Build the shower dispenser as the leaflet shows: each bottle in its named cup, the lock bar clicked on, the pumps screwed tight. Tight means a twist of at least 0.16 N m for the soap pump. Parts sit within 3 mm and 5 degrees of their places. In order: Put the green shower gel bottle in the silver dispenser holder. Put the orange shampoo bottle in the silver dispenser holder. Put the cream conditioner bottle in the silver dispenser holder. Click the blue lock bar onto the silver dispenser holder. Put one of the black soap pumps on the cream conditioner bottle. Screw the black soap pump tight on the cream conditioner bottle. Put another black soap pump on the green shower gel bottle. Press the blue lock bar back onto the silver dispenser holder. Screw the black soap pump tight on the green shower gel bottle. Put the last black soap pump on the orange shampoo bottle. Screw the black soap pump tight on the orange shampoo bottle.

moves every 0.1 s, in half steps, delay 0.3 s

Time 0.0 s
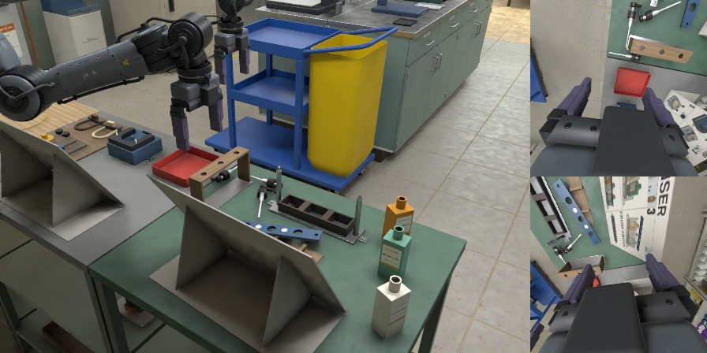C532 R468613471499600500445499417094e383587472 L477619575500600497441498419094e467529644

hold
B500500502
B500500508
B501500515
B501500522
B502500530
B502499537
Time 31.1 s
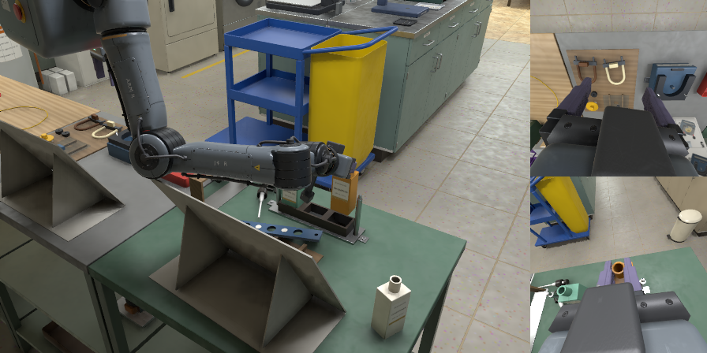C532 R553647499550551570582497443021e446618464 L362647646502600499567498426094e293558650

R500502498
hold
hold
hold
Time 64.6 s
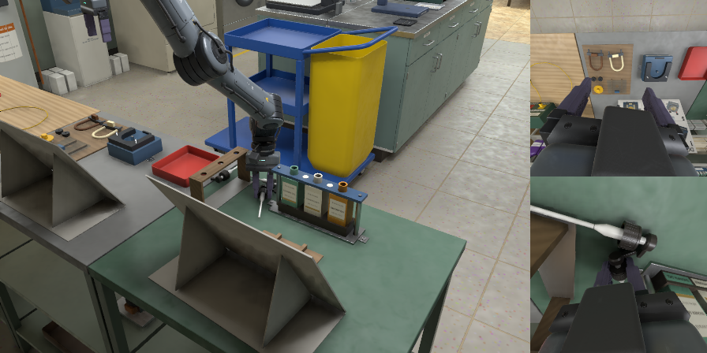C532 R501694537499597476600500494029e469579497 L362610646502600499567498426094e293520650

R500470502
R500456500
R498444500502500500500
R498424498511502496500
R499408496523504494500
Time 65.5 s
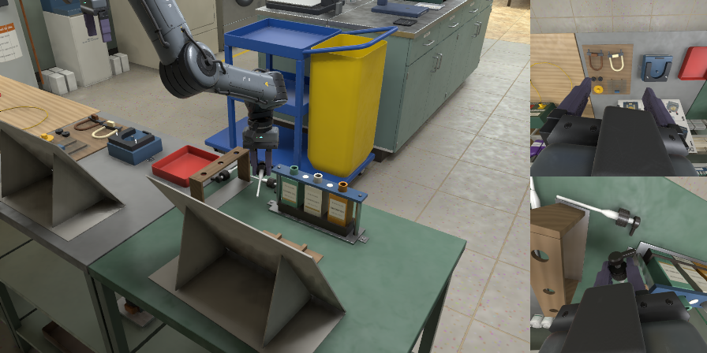C532 R501668536505600493599495491029e463578472 L362609646502600499567498426094e293520650

R527384483560508485500
R533384480563508487500e440428391
R542384474563508487500e428440415
R549388467561506487500
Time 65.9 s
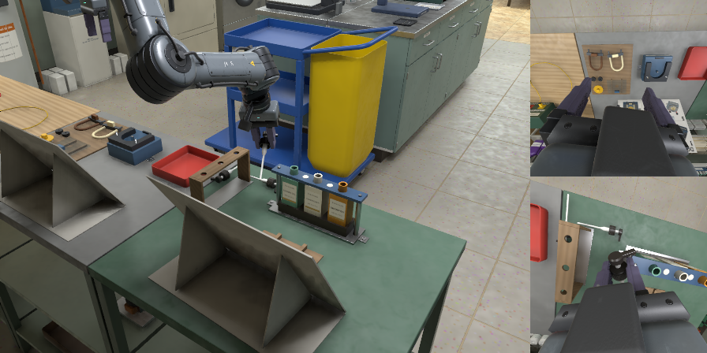C532 R505643531518593532597488481029e456564442 L362609646503600499567497426094e293520650

R563400456561504487500
R576420446563506487500
R583464442561504489500
R586510446557502492500
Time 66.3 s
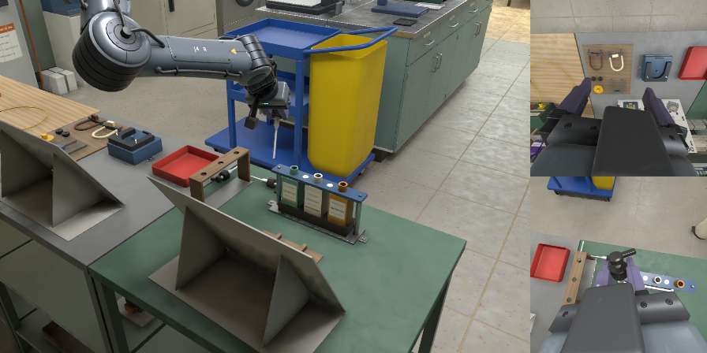C532 R513621525526571565596490472029e445555430 L362610646503600499567497426094e293520650

R574536458542502495500
R548546473524502496500
R528542485512502498500
R515534493506502499500
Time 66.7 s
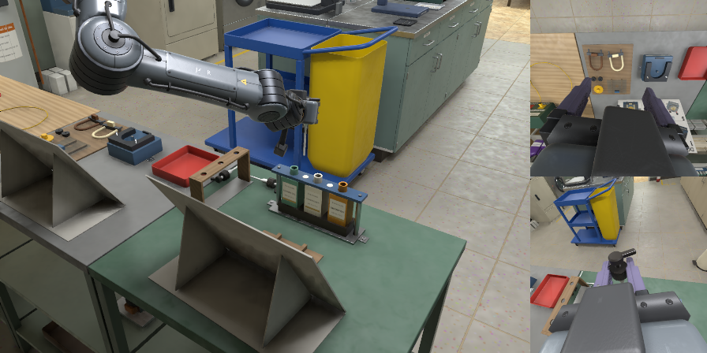C532 R531617512532536588594496467029e442556430 L362610646502600499567498426094e293520650

R509522496
R506514497
R504508499
R502506500
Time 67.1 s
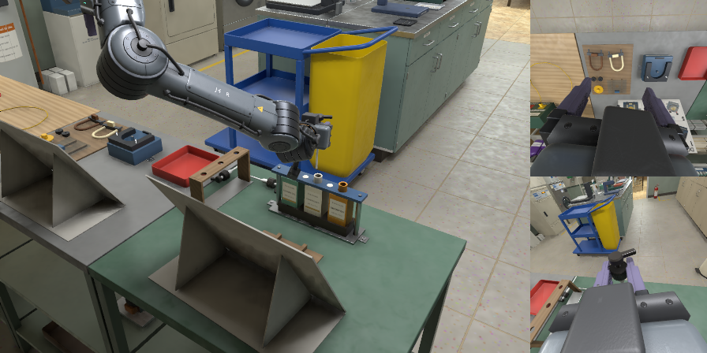C532 R537626509534527590594498466029e450561437 L362610646502600499567498426094e293520650

hold
hold
hold
hold
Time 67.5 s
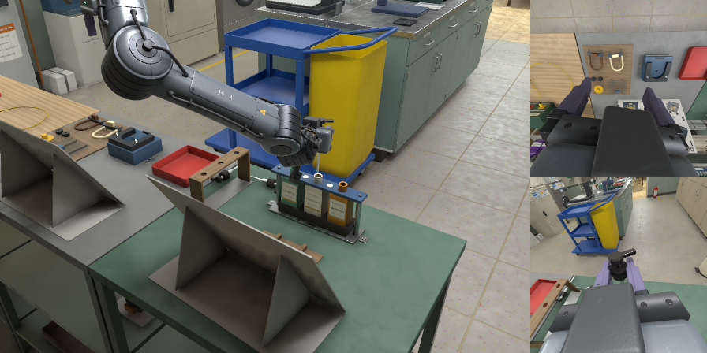C532 R537627509534527590594498466029e451562438 L362610646502600499567498426094e293520650

hold
R500506502
R503514504
R502522502
R500530500
R498542500
R500554502
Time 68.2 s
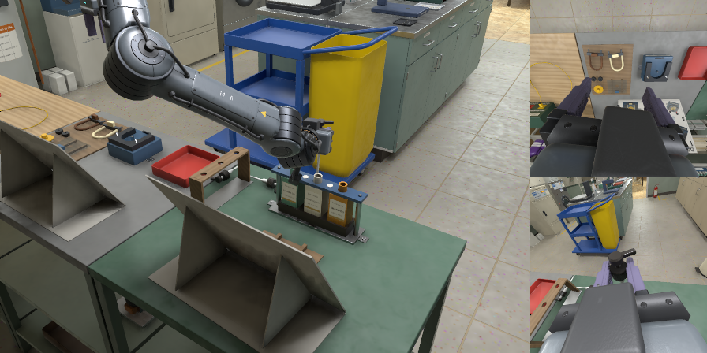C532 R537629510534527590594498466029e453563439 L362610646502600499567498426094e293520650

R500564500
R500570498
R500560498
R500546500
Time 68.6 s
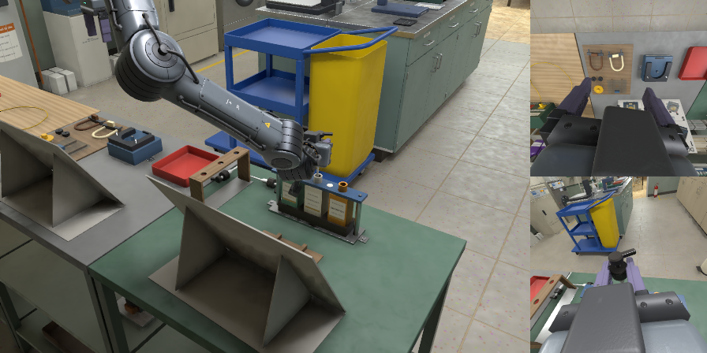C532 R537640510533527590594498466029e458566446 L362610646502600499567498426094e293520650

R498538500
R498530500
R500514502
R500504500
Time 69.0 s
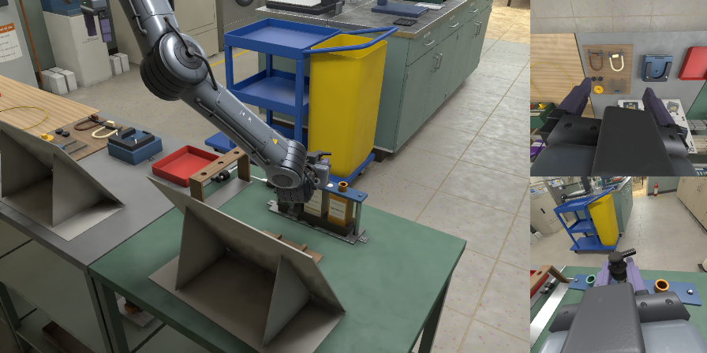C532 R537652509534527590594498466029e465569455 L362610646502600499567498426094e293520650

hold
R500500500
hold
hold
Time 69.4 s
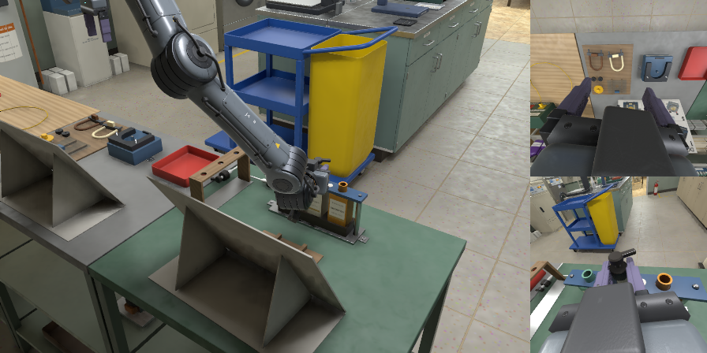C532 R537655509534527590594497466029e467570457 L362610646502600499567498426094e293520650

hold
R500502500
R500506502
R500510502
R500510500
R502510500
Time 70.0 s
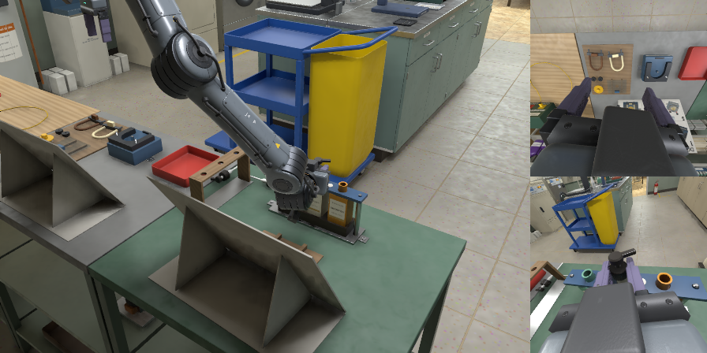C532 R537655509534527590594498466029e467570458 L362610646502600499567498426094e293520650

R502510500
R502510500
R500510498
R500508500
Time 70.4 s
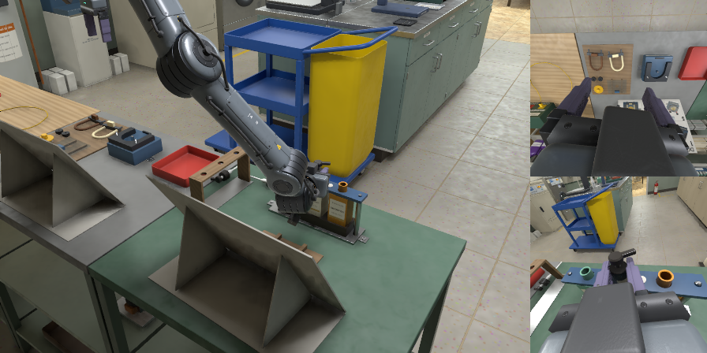C532 R537657509534527590594498466029e469570461 L362610646502600499567498426094e293520650

R500500500
hold
hold
hold
